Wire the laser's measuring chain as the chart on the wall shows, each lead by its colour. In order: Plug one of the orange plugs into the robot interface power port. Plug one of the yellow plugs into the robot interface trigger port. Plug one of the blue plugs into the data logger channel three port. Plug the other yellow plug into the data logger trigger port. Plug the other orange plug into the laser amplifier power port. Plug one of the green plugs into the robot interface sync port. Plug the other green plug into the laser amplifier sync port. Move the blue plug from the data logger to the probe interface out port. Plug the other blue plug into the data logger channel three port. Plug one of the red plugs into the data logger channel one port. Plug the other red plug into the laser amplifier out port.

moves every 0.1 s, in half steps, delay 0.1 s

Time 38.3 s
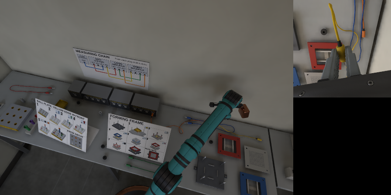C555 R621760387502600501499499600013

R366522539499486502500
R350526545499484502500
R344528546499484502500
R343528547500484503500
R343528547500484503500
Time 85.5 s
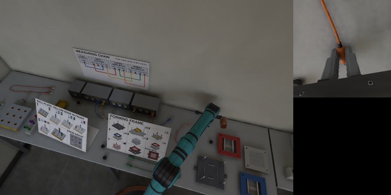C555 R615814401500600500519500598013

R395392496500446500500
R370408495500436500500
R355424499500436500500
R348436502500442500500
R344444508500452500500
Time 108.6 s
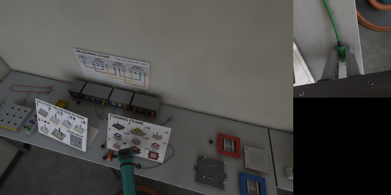C555 R472817323500600500477500403013

R550380506502508501500
R580376508501510498500
R603382510501514498500
R619390512501516498500
R627394512501518498500
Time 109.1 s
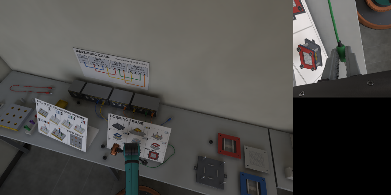C555 R484793325499600501471501404013

R627396515501518496500
R628398521501520496500
R627400532502522494500
R627402542504522495500
R621406558505524494500
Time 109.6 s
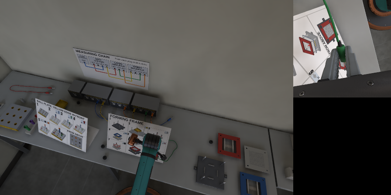C555 R511771329499600503458502409013

R619410571506526495500
R611418589506528495500
R605424605508528496500
R591434620508530496500
R577444632510532497500
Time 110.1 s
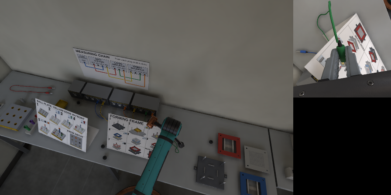C555 R535752346503600507441507419013

R548458643511538498500
R515472651509544501500
R471494647506548505500
R432512636501548508500
R399530617500546510500
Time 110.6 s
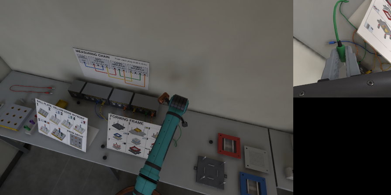C555 R544743376505599511420511440013

R379540600497544510500
R367550586496542509500
R361554577494540508500
R358556570495540506500
R358556568495540506500
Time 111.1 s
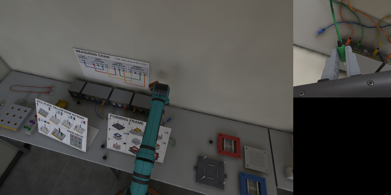C555 R520752398502600507405504470013

R357558565495538506500
R358562563495536504500
R360566562495534504500
R359568559496534502500
R361570556498530503500
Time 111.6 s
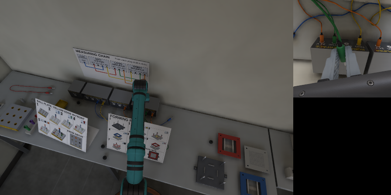C555 R490765412501600503400501497013

R363574554499528502500
R366578549499524502500
R370584547499520502500
R381592542499518502500
R397600537499514502500
